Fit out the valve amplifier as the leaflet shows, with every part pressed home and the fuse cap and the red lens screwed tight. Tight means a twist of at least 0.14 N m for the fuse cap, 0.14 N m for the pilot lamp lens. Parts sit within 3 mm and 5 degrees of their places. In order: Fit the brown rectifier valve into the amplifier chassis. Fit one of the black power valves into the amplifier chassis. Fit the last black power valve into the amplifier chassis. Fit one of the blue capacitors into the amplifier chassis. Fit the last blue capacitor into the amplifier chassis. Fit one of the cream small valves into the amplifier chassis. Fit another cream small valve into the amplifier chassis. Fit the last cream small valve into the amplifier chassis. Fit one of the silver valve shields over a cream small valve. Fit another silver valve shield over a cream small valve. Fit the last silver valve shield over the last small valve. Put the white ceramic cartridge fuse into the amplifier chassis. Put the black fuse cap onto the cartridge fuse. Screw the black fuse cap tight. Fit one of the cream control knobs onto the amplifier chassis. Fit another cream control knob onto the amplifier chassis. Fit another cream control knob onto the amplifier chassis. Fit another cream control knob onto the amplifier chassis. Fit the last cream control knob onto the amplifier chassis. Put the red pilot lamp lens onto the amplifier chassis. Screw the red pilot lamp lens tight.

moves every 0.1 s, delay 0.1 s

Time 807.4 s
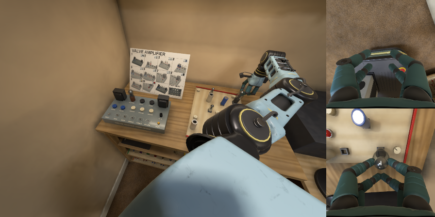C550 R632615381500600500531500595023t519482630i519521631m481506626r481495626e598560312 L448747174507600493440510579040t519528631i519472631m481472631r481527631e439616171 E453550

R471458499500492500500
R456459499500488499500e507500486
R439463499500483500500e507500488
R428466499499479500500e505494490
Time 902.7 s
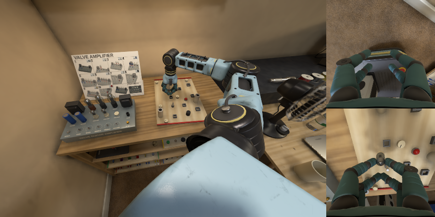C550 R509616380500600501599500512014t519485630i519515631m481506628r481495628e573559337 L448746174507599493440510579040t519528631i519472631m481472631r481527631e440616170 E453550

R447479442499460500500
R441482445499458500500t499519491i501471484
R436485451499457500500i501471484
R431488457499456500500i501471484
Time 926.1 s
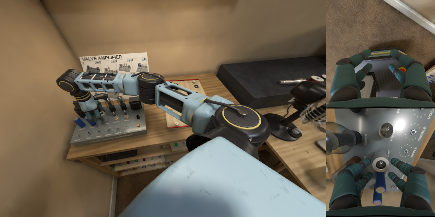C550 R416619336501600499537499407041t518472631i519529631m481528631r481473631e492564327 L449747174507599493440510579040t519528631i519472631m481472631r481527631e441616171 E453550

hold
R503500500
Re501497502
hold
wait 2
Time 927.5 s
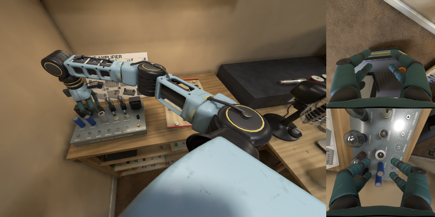C550 R418599337500600500534500406043t518471631i519530631m481529631r481470631e494555330 L449746174507599493440510579040t519528631i519472631m481472631r481527631e440616170 E453550

R537489526504520499500
R551493536505528499500e545501530
R561496543507533500500e554501532
R568499547507537500500e560501529
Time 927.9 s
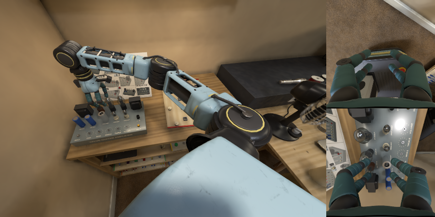C550 R432596348501600505507505400043t518471631i519530631m481529631r481470631e507555339 L449747174507599493440510579040t519528631i519472631m481472631r481527631e441616170 E453550

R570501548507538501500
R570502548508539501500
R570502549508539502500
R570504549508539503500
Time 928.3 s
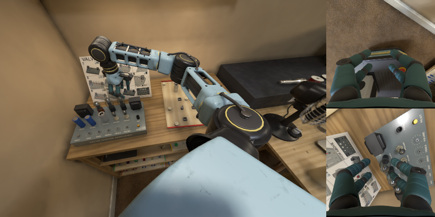C550 R454597364503599513464514408043t518471631i519530631m481529631r481470631e527557346 L449747174507599493440510579040t519528631i519472631m481472631r481527631e440616171 E453550

R570505549509539504500
R570506548509538504500
R570506548509538505500
R569508548509537506500
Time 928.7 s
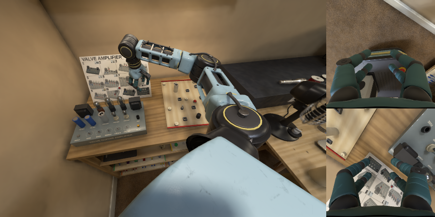C550 R477599380505598521428518434043t518471631i519530631m481529631r481470631e546558346 L449747174507600493440510579040t519528631i519472631m481472631r481527631e440616171 E453550

R569508548510537507500
R568510547510537507500
R568511547510536508500
R566513546511536509500
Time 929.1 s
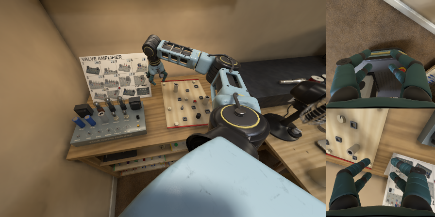C550 R499603397507595529405516472043t518471631i519530631m481529631r481470631e561558343 L449747174507600493440510579040t519528631i519472631m481472631r481527631e440616171 E453550

R564515545511534509500
R559516540510531509500
R551517535509526509500
R541518528507521507500
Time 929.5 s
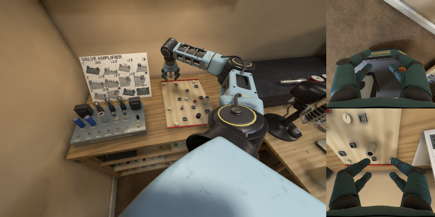C550 R519608411509593536401507509043t518470631i519530631m481529631r481470631e570558339 L448747174507599493440510579040t519528631i519472631m481472631r481527631e440616171 E453550

R532519521506516506500
R521520514504511504500
R512522507503506502500
R505521503
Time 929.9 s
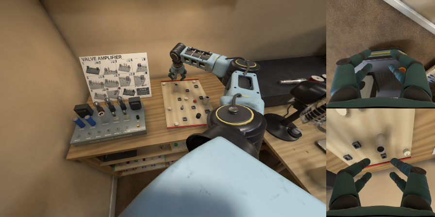C550 R528615418510592539403500525043t518470631i519530631m481529631r481470631e572558338 L448747174507599493440510579040t519528631i519472631m481472631r481527631e440616171 E453550

R502518500501501500500
R501511499
R500505498
hold
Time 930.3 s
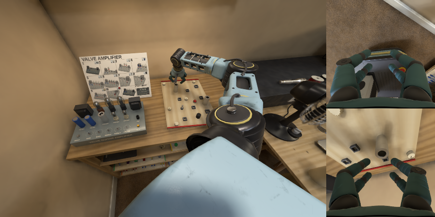C550 R528620418510591540403500526043t518470631i519530631m481529631r481470631e572559338 L448747174507599493440510579040t519528631i519472631m481472631r481527631e440616171 E453550

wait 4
R499498498
hold
hold
hold
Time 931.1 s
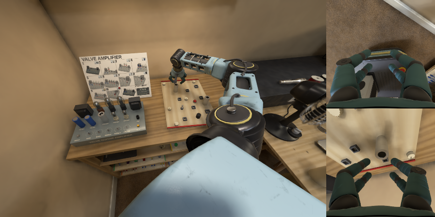C550 R528620418510591540403500525043t518470631i519530631m481529631r481470631e572559338 L448747174507599493440510579040t519528631i519472631m481472631r481527631e440616171 E453550

hold
R498502499
R497505499
R497511499e497500502
R499515499
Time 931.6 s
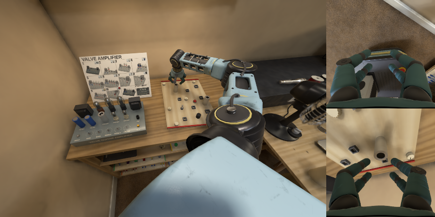C550 R527622418510591539403500525043t518470631i519530631m481529631r481470631e571560338 L448747174507599493440510579040t519528631i519472631m481472631r481527631e440616171 E453550

R500515499
R500512498
R500507498
hold
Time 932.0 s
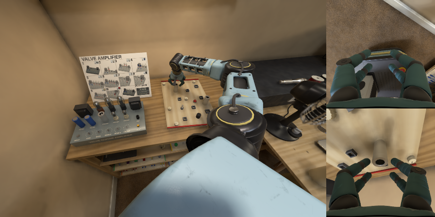C550 R527626418510591540403500525043t518470631i519530631m481529631r481470631e570560339 L448746174507599493440510579040t519528631i519472631m481472631r481527631e440616170 E453550

hold
hold
R500499499t500506500i500495500m500495500r500506500
Rt500504500i500497500m500497500r500503500
Rt500505499i500493499m500493499r500507499
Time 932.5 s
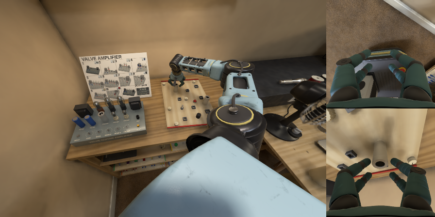C550 R527626418510591540403500525037t518474631i519527631m481527631r481473631e570560339 L448746174507599493440510579040t519528631i519472631m481472631r481527631e440616170 E453550

Rt500504500i500496500m500496500r500504500
Rt500505500i500496500m500496500r500504500
Ri500496501m500497501r500504501
Rt500499500i500501500m500496500r500504500
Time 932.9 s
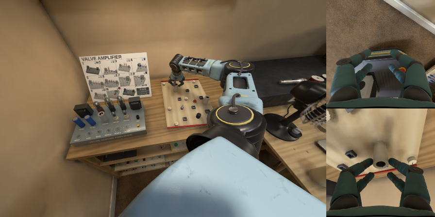C550 R527626418510591540403500525030t518478631i519524631m481523631r481478631e570560339 L448746174507599493440510579040t519528631i519472631m481472631r481527631e440616170 E453550

Rm500496500r500504500
Rt500504499i500495499m500497499r500504499
Rt500510498i500486497m500490497r500510497
Rt500514496i500480494m500484494r500516494
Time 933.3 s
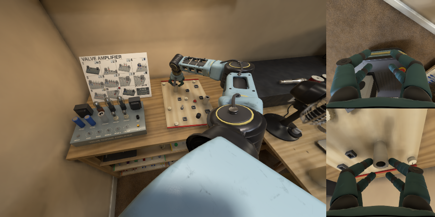C550 R527626418510591540403500525029t518478631i519523631m481518630r481483630e570560339 L448746174507599493440510579040t519528631i519472631m481472631r481527631e440616170 E453550

Rt500514496i500479493m500484494r500515494
Rt500515495i500478492m500488495r500512495
Rm500494498r500506498
hold
R500500499
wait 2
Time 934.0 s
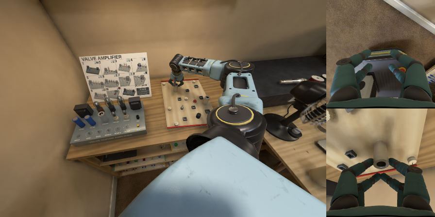C550 R527627418510591540403500525027t518479631i519523631m481506627r481494627e570560339 L448746174507599493440510579040t519528631i519472631m481472631r481527631e440616170 E453550

R499487498
R496474495500499500500
R488458489499497500500
R477450480499494500500
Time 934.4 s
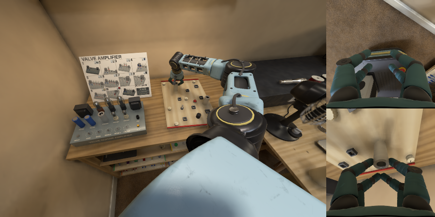C550 R526620416510591539403500524027t518480631i519523631m481506627r481494627e571558338 L448746173507599493440510579040t519528631i519472631m481472631r481527631e440616170 E453550

R464447470499491500500
R453449462498489500500
R444454456498487500500
R439460452498485500500
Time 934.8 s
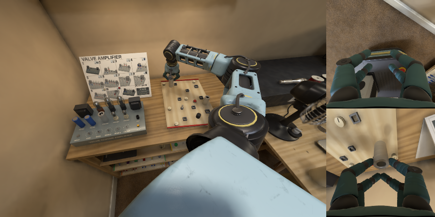C550 R512604406505592539401500513027t518480631i519523631m481506627r481494627e571556339 L448746174507599493440510579040t519528631i519472631m481472631r481527631e440616170 E453550

R437466449498484500500
R435471448498484500500e472496513
R434475447499484500500e466496513
R433477446499483500500e461498513
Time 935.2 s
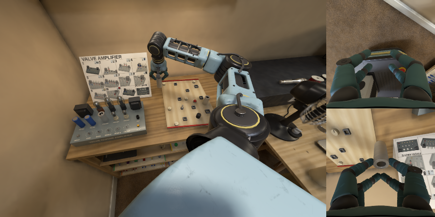C550 R491594390498593538400500495027t518480631i519523631m481506627r481494627e562556342 L448746174507599493440510579040t519528631i519472631m481472631r481527631e440616170 E453550

R433481445500483500500e456499512
R433483445500483501500
R433487446500483501500
R432490446500483501500
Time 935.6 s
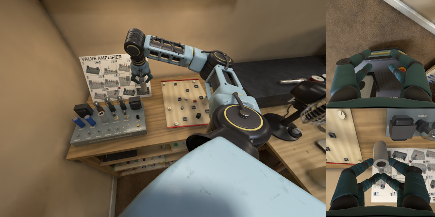C550 R468588372491592537403500476027t518480631i519523631m481506627r481494627e548555346 L449746174507599493440510579040t519528631i519472631m481472631r481527631e440616170 E453550

R433493446500483501500
R434496447501483501500
R441500451501485501500
R448504457501487501500
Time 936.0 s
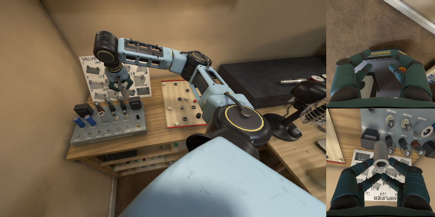C550 R447586355484592536409500459027t518480631i519523631m481506627r481494627e529556346 L449746174507599493440510579040t519528631i519472631m481472631r481527631e440616170 E453550

R458508465501489502500e465500492
R468512473501491502500
R479516482501494501500
R488519489
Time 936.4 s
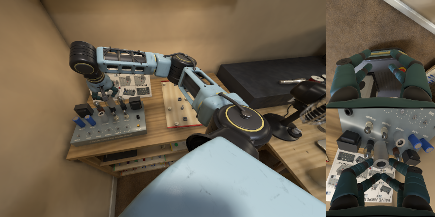C550 R434590345480592535414500449027t518480631i519523631m481506627r481494627e518556343 L449747174507599493440510579040t519528631i519472631m481472631r481527631e440616171 E453550

R495520495500498501500
R499519498
R501513500
hold
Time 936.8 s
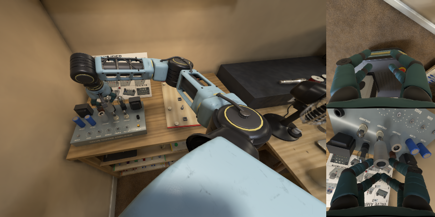C550 R432596344479591534415500448027t518480631i519523631m481506627r481494627e518559343 L449747174507599493440510579040t519528631i519472631m481472631r481527631e440616171 E453550

hold
hold
R501499499
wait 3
R502500500
hold
hold
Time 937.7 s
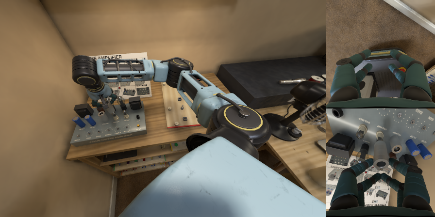C550 R433597344478591534415500448027t518480631i519523631m481506627r481494627e518559343 L449747174507599493440510579040t519528631i519472631m481472631r481527631e440616171 E453550

hold
R502501501499500501500
R503503501499500503500
R503508501
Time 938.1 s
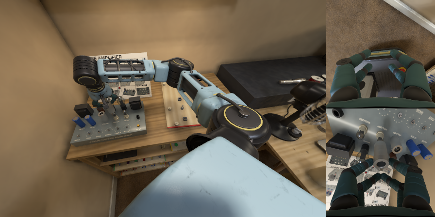C550 R433597344477591534415498448027t518480631i519523631m481506627r481494627e519560343 L449747174507599493440510579040t519528631i519472631m481472631r481527631e440616171 E453550

R503513501499500502500
R502518500t500513496
R501521500
R501522500
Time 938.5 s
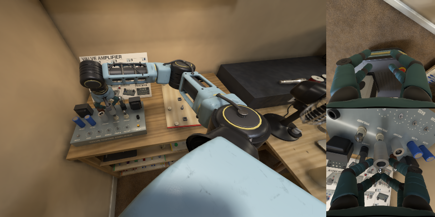C550 R433603344476591533415497448027t518479631i519523631m481506627r481494627e520562343 L449747174507599493440510579040t519528631i519472631m481472631r481527631e440616171 E453550

R501523499
R501520499
R501517499
R501514499
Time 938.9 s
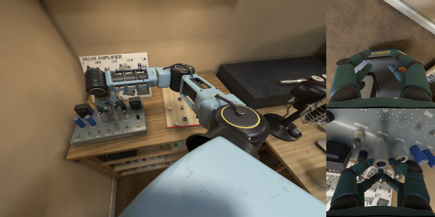C550 R433610344476591533415497448027t518479631i519523631m481506627r481494627e521565343 L449747174507599493440510579040t519528631i519472631m481472631r481527631e440616171 E453550

R501511499
R501509500
R501508500
hold
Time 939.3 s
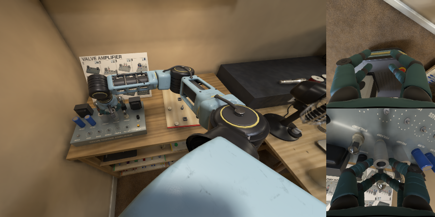C550 R433613344476591533415497448027t518479631i519523631m481506627r481494627e521567343 L449747174507599493440510579040t519528631i519472631m481472631r481527631e440616171 E453550

hold
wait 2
R501503499t500514496i500476491m500494497r500506497
R501507499t500515495i500475490
R501509499
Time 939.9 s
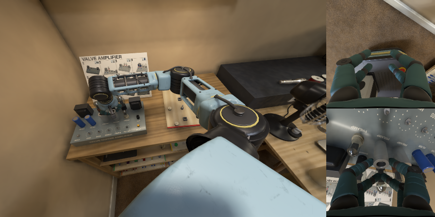C550 R433615344476591533415496448027t518479631i519523631m481506627r481494627e521568343 L449747174507599493440510579040t519528631i519472631m481472631r481527631e440616171 E453550

R501510500t500514495i500476491
R501512500
R501515500
Rt501515495i500474490m500492496r500508496
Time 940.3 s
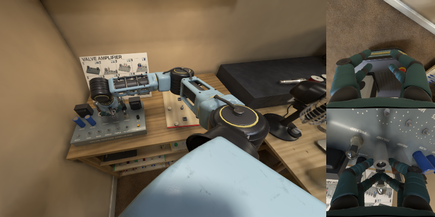C550 R433617345476591533415496448027t518480630i519523631m481506626r481494627e521569343 L448747174507600493440510579040t519528631i519472631m481472631r481527631e440616171 E453550

Rt501517495i500472488m500491495r500510495
Rm500490495
hold
Rt500516495i500473489m500492496r500508496
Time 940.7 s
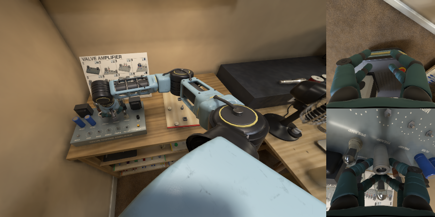C550 R433619344476591533415496448026t519480631i519522631m481506626r481494626e521569343 L449747174507600493440510579040t519528631i519472631m481472631r481527631e440616171 E453550

Rt500515495i500475490m500493496r500507496
R501503500t500514495i500477491m500495497r500505497
R501504500t500513496m500496498r500504498
R501505500
Rt500514495m500494497r500506497
R501506500i500475490
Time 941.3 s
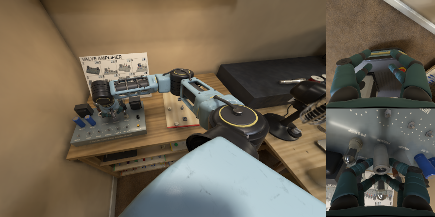C550 R433619345476591533415496448027t518480631i519523631m481506626r481494626e521569343 L449747174507600493440510579040t519528631i519472631m481472631r481527631e440616171 E453550

Rm500493497r500507497
R501507500t500515495i500474489m500492496r500508496
Rt500517494i500471487m500490494r500510494
Rt500518494i500470487m500489494r500511494
Rm500488494r500512494
Rt501519493i500469486r500512493
hold
Rt501514495i500476491m500491495r500509495
R501504501t500505499i500492498m500497499r500503499
R501502500t500499500i500501500m500501500r500499500
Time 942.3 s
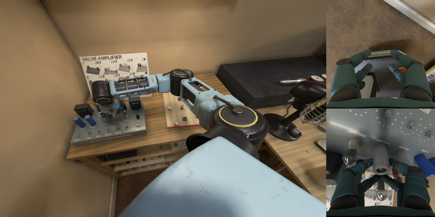C550 R433619345476591533415496448026t518480630i519522631m481506626r481495626e521570343 L448747174507600493440510579040t519528631i519472631m481472631r481527631e440616171 E453550

R501501500t500497500i500503500m500503500r500497500
R501498500t500495500i500504500m500505500r500495500
R502495499t500490500i500509500m500516503r500483503
R502495499t500492500i500507500m500518504r500482504
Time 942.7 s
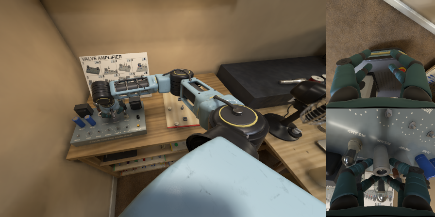C550 R433619344476591533415497448034t518476630i519526631m481510627r481491627e522569342 L449747174507599493440510579040t519528631i519472631m481472631r481527631e440616170 E453550

R501493499t500496500i500502500m500516503r500484503
R500492500m500510502r500490502
R499490499m500506501r500494501
R500491499
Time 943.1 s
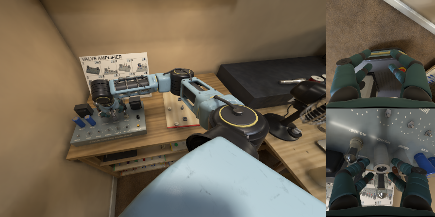C550 R433617344476591533415497448044t518470631i519530631m481527630r481473630e521569343 L449747174507599493440510579040t519528631i519472631m481472631r481527631e440616171 E453550

R500493499
hold
hold
hold
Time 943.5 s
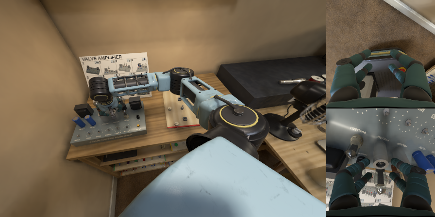C550 R433615344476591533415497448044t518470631i519530631m481529631r481471631e521568343 L449747174507599493440510579040t519528631i519472631m481472631r481527631e440616171 E453550

Rt500505500i500494500m500495500r500505500
Rt500511500i500488500m500489500r500511500
Rt500511500
Rt500503500i500495499m500495499r500505499
Rt500506498i500489496m500490497r500510497
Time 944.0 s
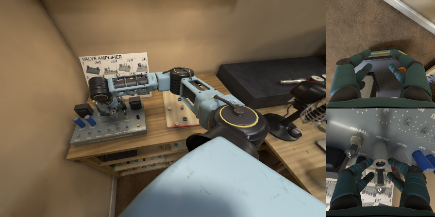C550 R433615344476591533415497448029t518478631i519523632m481520631r481480631e521568343 L449747174507599493440510579040t519528631i519472631m481472631r481527631e440616171 E453550

Rt500510496i500481493m500485494r500515494
Rt500512496i500481493m500485494r500515494
Rt500514496i500480493m500488495r500512495
R501500499i500479493m500494498r500506498
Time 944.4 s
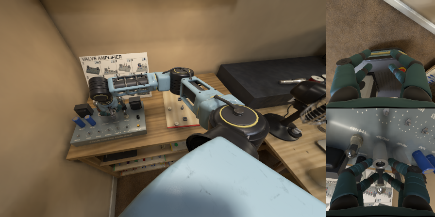C550 R433615344476591533415497448027t518478630i519522631m481507626r481493626e521568343 L449747174507599493440510579040t519528631i519472631m481472631r481527631e440616171 E453550

hold
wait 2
R501503500t500519493i500470486m500487493r500513493
R501506500t500523491i500465482m500482490r500518490
R501508500t500524490i500463481m500481489r500519489
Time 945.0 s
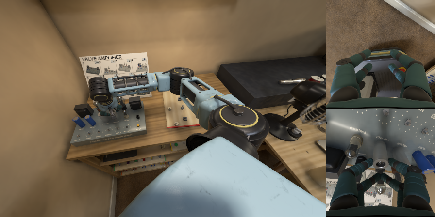C550 R433615344476591533415496448026t518479630i519522631m481505626r481495626e521568343 L449747174507600493440510579040t519528631i519472631m481472631r481527631e440616171 E453550

R501510500500500499500
R501513500i500464482e498502499
R501515501e498502499
hold
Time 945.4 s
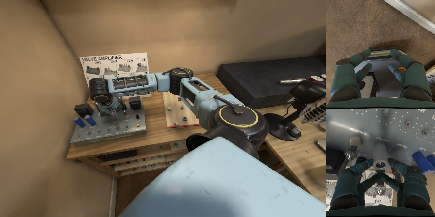C550 R432616345476591533415497448026t517480630i519522631m481505626r481495626e520568343 L448747174507600493440510579040t519528631i519472631m481472631r481527631e440616172 E453550

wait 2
R500508501t501518494i500471488m500486492r500514492
R500505501t500506498i500490497m500495497r500505497
R500502501t500499500i500501500m500501500r500499500
R500500500t500497500i500503500m500503500r500497500
